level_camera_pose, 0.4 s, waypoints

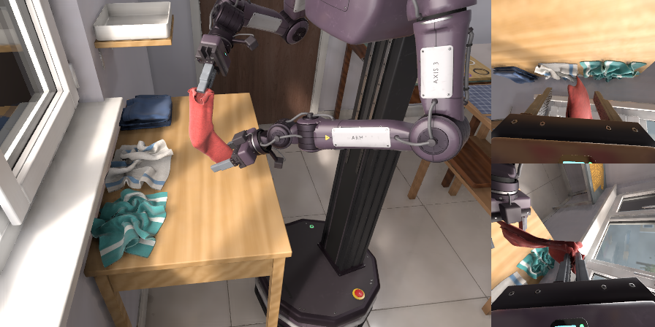R -102 433 812, -28 57 -77, -20 -82 -54, 8. L -68 651 816, -80 56 22, -24 3 -97, 77. Base. Camera 1577, 0 64 77, 100 0 0
R474608453472557423480418446008 L483663454420556522476503403077 B500500500

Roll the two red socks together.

L481664455420556522475503403077
